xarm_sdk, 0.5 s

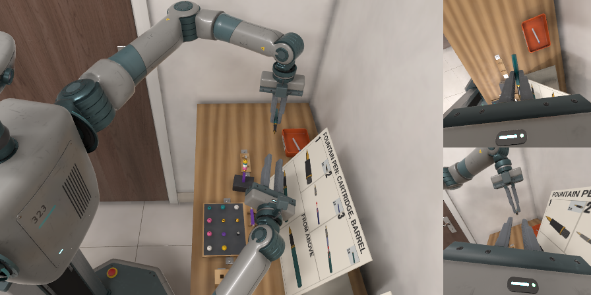R 543 346 226, -3 100 0, 91 3 -42, 25. L 533 544 219, 0 -1 -100, 100 3 0, 11. Base. Camera 513 -307 978, -13 66 -74, 98 20 1
right.set_servo_cartesian([542.8, 346.5, 226.3, -90.0, -65.1, 1.7])
right.set_gripper_position(168)
left.set_servo_cartesian([532.9, 543.5, 218.5, -180.0, 0.4, 91.7])
left.set_gripper_position(75)
base.move(0.0, 0.0, 0.0)

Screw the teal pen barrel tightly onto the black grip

right.set_servo_cartesian([542.8, 343.9, 226.9, -89.9, -65.1, 1.7])
left.set_servo_cartesian([510.0, 605.9, 114.3, -180.2, 0.0, 91.7])
left.set_gripper_position(0)
base.move(-0.1, 0.0, 0.0)
